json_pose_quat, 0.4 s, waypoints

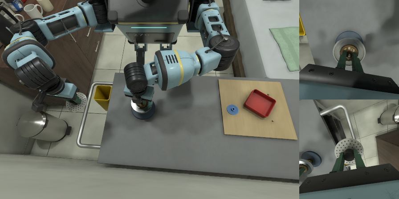R 547 -296 161, 0 0 -100, -12 -99 0, 29. L 514 -20 99, 0 0 -100, 21 98 0, 17. Base. Camera 763 59 709, -39 -6 -92, -5 100 -5
{"right": {"position": [0.547, -0.296, 0.161], "rotation": [0.001, 0.998, -0.061, -0.001], "gripper": 0.029}, "left": {"position": [0.514, -0.020, 0.099], "rotation": [0.000, -0.104, -0.995, 0.002], "gripper": 0.017}, "base": [0.000, 0.000, 0.000]}

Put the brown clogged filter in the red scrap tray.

{"right": {"gripper": 0.000}, "left": {"position": [0.514, -0.020, 0.107], "gripper": 0.011}}
